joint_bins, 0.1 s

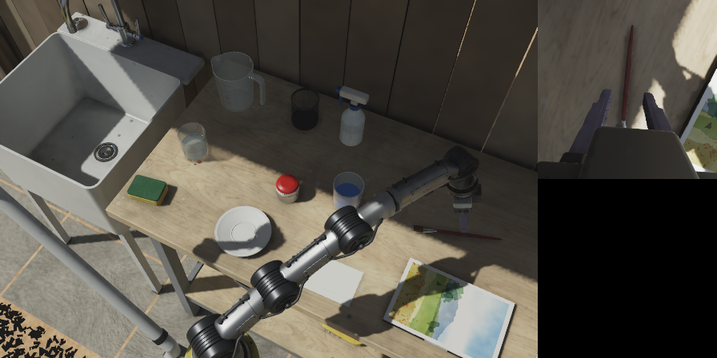R joints 30 59 2 33 -10 75 43, 562 -372 79, 8 -25 -97, -95 -32 0, 39. Camera -235 -322 1293, 47 30 -83, 48 -88 -5

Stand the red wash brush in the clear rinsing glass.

128 128 128 128 128 127 128 124
